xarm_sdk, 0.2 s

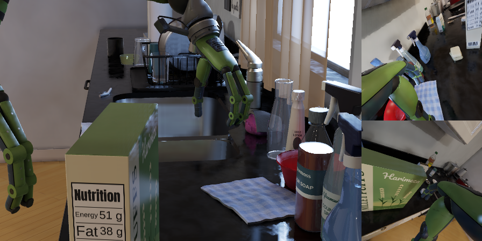R 571 3 1168, 0 0 -100, 100 0 0, 118, tips 15 -28 141, 23 110 144, 6 110 144. L 461 597 1098, -1 0 -100, -99 17 1, 82, tips 15 9 145, 23 -88 144, 6 -88 144. Camera 1127 -333 1408, -61 75 -27, 78 63 0
right.set_servo_cartesian([571.2, 3.5, 1167.6, -179.9, 0.1, 90.1])
right.set_gripper_position(850)
right.move_thumb(15.1, -27.7, 140.8)
right.move_index(23.2, 110.2, 143.8)
right.move_middle(6.2, 110.4, 143.8)
left.set_servo_cartesian([461.1, 597.3, 1098.1, 179.7, -0.3, -99.8])
left.set_gripper_position(589)
left.move_thumb(15.5, 8.7, 144.6)
left.move_index(23.1, -88.1, 143.8)
left.move_middle(6.0, -88.3, 143.7)

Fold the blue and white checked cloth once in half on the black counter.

right.set_servo_cartesian([571.3, 2.8, 1167.7, -179.9, 0.1, 90.1])
left.set_servo_cartesian([449.5, 649.7, 1054.6, 180.0, 0.0, -109.8])
left.set_gripper_position(526)
left.move_thumb(15.5, 3.7, 144.6)
left.move_index(23.1, -83.1, 143.8)
left.move_middle(6.0, -83.3, 143.7)
